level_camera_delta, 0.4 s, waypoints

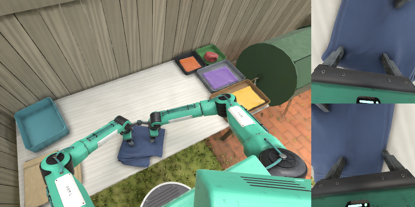R -14 1043 417, -17 99 -2, -13 0 99, 96. L -136 1042 399, 17 98 3, 12 0 -99, 96. Base. Camera 1067, 2 85 53, 100 -2 0

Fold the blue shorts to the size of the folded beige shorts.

R495499503500470500500 L505500472499470500500 B500500500
